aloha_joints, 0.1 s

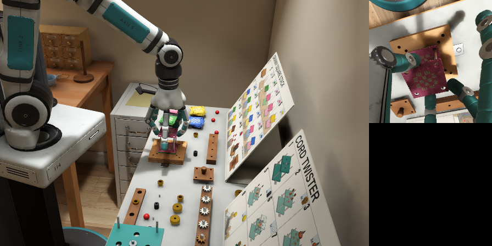R joints -33 1 127 0 51 -1, 388 213 85, 0 0 -100, 83 55 0, 53, tips 0 -35 146, 89 -29 145, 19 27 147, -21 29 147, -96 -31 142. Torso joints 539. Base. Camera 748 -686 658, -28 82 -49, 94 34 3
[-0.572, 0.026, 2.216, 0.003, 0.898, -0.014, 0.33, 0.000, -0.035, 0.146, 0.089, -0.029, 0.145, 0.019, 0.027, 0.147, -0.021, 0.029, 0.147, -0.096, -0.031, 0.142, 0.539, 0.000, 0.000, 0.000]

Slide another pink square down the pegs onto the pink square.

[-0.572, 0.030, 2.219, 0.003, 0.890, -0.013, 0.24, 0.000, -0.028, 0.144, 0.089, -0.028, 0.146, 0.018, 0.025, 0.146, -0.016, 0.020, 0.144, -0.096, -0.031, 0.142, 0.539, 0.000, 0.000, 0.000]
